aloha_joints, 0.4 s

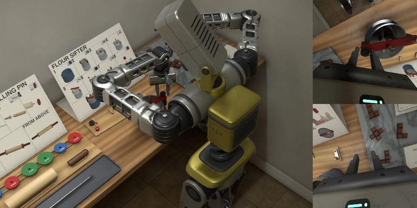R joints 84 60 -80 116 -108 86 60, 465 -251 191, 34 -3 -94, -7 -100 0, 36. L joints 91 7 -94 103 -90 86 -121, 341 -49 150, 0 0 -100, 59 81 0, 33. Torso joints 478. Base. Camera -673 900 1475, 53 -47 -71, -71 -71 -6
[1.594, 0.124, -1.636, 1.789, -1.563, 1.506, -2.110, 0.30, 1.470, 1.047, -1.397, 2.020, -1.880, 1.494, 1.039, 0.33, 0.478, 0.000, 0.000, 0.000]

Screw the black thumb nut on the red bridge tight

[1.617, 0.125, -1.645, 1.789, -1.539, 1.492, -1.239, 0.30, 1.478, 1.047, -1.392, 2.019, -1.871, 1.503, 1.037, 0.33, 0.473, 0.000, 0.000, 0.000]
